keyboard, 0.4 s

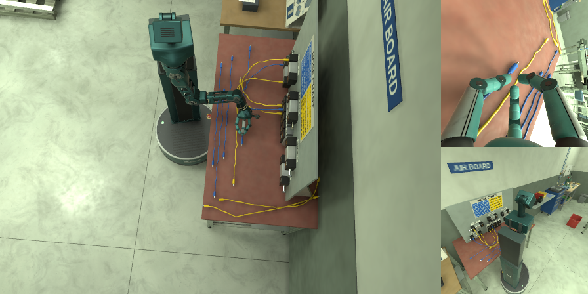R 195 2073 757, -7 61 -79, -89 -40 -23, 15, tips 0 -16 152, 14 8 153, -14 8 153. Base. Camera 2122, 3 95 30, 100 -3 0

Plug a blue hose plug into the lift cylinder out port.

> a1 f14 s19 e1
